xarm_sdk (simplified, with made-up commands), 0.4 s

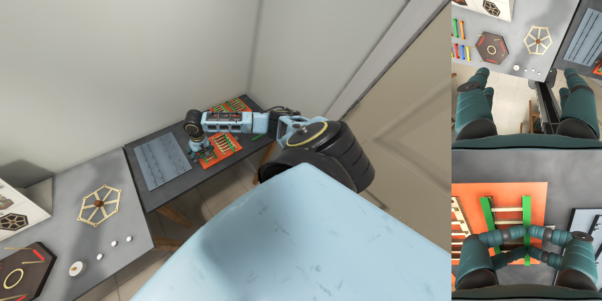R 447 -251 817, 0 0 -100, 24 97 0, 1, tips 19 -8 108, 19 9 108, -19 9 108, -19 -8 108. L 533 249 1180, 0 0 -100, 0 -100 0, 112, tips 19 66 131, 19 -66 131, -19 -66 131, -19 66 131. Base. Head -47 57. Camera 102 -52 1433, 38 -40 -84, -73 -69 0
right.set_servo_cartesian([446.9, -251.4, 816.5, 180.0, -0.2, 165.8])
right.set_gripper_position(4)
right.move_thumb(18.6, -8.0, 108.3)
right.move_index(18.6, 8.8, 108.5)
right.move_middle(-18.6, 8.8, 108.4)
right.move_ring(-18.6, -7.9, 108.5)
left.set_servo_cartesian([533.0, 249.2, 1180.1, 180.0, 0.1, 0.0])
left.set_gripper_position(850)
left.move_thumb(18.6, 66.1, 131.0)
left.move_index(18.6, -66.1, 131.0)
left.move_middle(-18.6, -66.1, 131.0)
left.move_ring(-18.6, 66.1, 131.0)
base.move(0.0, 0.0, 0.0)
head.move(-46.7, 56.5)

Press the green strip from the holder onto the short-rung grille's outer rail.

right.set_servo_cartesian([447.1, -251.1, 811.6, 180.0, -0.2, 165.9])
right.set_gripper_position(3)
right.move_thumb(18.6, -6.5, 107.6)
right.move_index(18.6, 4.9, 106.0)
right.move_middle(-18.6, 5.8, 106.4)
right.move_ring(-18.6, -4.0, 106.0)
left.set_servo_cartesian([533.2, 249.2, 1180.0, 180.0, 0.1, 0.0])
head.move(-46.6, 56.5)
